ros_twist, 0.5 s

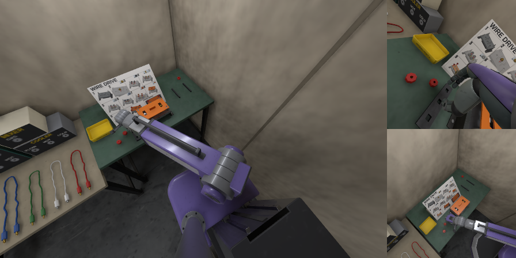R 607 325 97, 0 -1 -100, 94 34 0, 37, tips 15 22 122, 23 74 123, 6 74 123, -8 31 78, -18 32 70. Base. Camera 15 141 826, 45 -23 -86, -46 -89 0

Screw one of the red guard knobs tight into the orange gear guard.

twist: {linear: {x: -0.050, y: 0.159, z: -0.087}, angular: {x: 0.01, y: 0.00, z: 0.12}}
gripper: {position: 0.037}
thumb: {thumb_x: 0.000, thumb_y: 0.000, thumb_z: 0.000}
index: {index_x: 0.000, index_y: 0.000, index_z: 0.000}
middle: {middle_x: 0.000, middle_y: 0.000, middle_z: 0.000}
ring: {ring_x: 0.000, ring_y: 0.000, ring_z: 0.000}
little: {little_x: 0.000, little_y: 0.000, little_z: 0.000}
cmd_vel: {linear: {x: 0.000, y: 0.000}, angular: {z: 0.000}}
